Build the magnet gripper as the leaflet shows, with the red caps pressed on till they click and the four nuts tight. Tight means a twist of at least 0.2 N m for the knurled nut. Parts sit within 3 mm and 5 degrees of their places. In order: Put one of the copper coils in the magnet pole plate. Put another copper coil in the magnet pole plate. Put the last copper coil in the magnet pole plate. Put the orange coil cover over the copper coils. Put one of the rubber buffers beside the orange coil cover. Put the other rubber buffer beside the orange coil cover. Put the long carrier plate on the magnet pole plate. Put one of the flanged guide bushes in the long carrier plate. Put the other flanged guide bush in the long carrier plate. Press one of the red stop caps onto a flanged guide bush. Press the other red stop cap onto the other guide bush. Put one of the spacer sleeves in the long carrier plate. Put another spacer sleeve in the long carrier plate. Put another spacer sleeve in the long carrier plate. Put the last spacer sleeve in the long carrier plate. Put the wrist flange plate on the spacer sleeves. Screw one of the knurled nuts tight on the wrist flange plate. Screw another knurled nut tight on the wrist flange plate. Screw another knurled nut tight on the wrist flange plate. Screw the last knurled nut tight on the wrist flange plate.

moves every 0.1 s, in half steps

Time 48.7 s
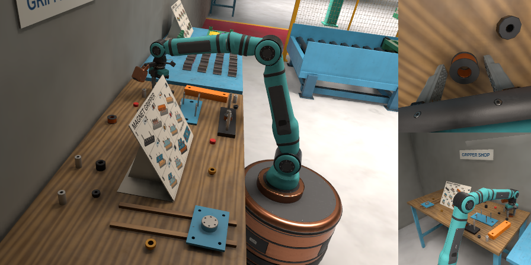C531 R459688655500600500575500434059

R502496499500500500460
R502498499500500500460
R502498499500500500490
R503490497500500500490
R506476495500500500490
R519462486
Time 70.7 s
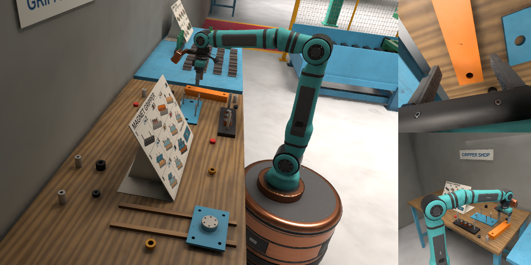C531 R514671657500600500479500402078

R504564499500502500500
R504568499
R503556497
R502542498
R502522498
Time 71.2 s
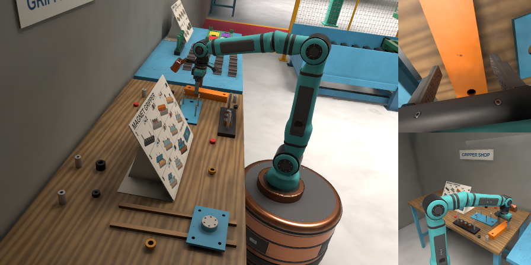C531 R514683657501600500478500402078

hold
hold
R504498499
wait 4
R502496498
hold
hold
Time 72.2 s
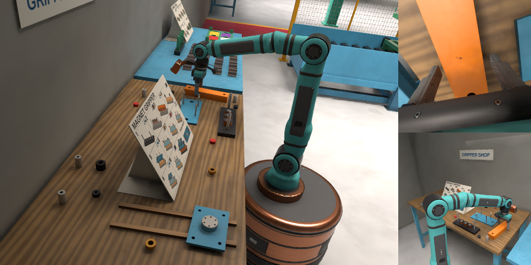C531 R514684657500600500478500402078

R502498498500500500460
R502498498500500500460
R502498498500500500460
R502498498500500502490
R502490498500500502490
R503476495500502500490
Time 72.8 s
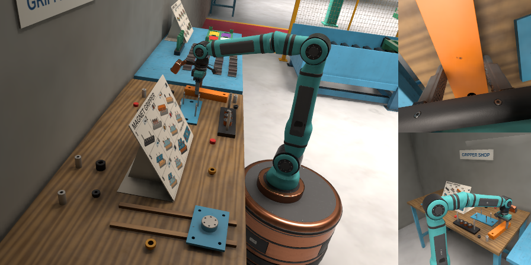C531 R514684657500600500478500402056

R502460489500508500500
R502448481500518500500
R499440471500530500500
R500434461500540500500
R498432454499546498500
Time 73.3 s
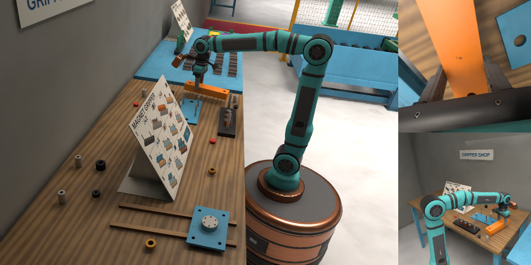C531 R514675653500600500464500407056

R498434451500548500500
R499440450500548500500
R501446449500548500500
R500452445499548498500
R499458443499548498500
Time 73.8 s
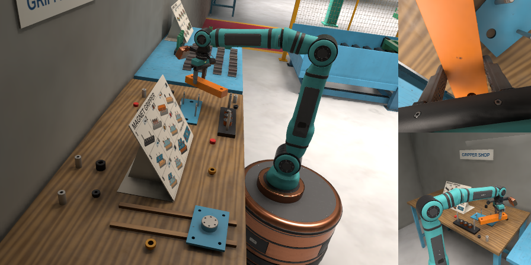C531 R513664643500600500434500425056

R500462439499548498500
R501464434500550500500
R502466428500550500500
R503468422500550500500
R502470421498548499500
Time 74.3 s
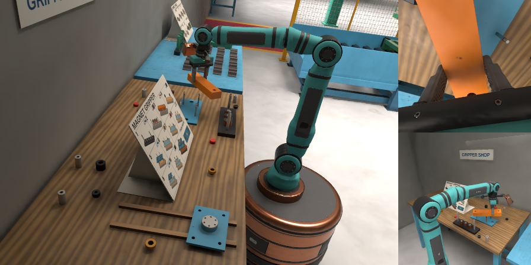C531 R513657629500600501412500453056

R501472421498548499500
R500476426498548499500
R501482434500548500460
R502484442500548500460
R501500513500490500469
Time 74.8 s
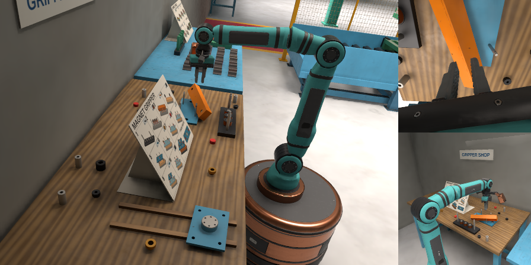C531 R513653615500600501401500486009

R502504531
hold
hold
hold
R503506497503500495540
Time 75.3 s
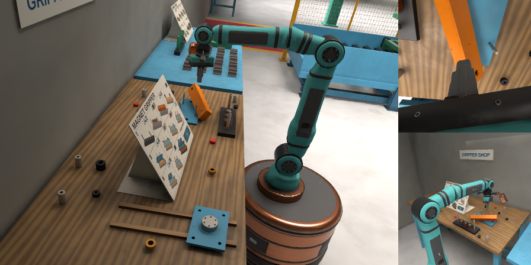C531 R513654618500600501403500475000

R502514494507500489540
R500524492514500479540
R501530490520500472540
R501538488523498467534
R500542484524498463500
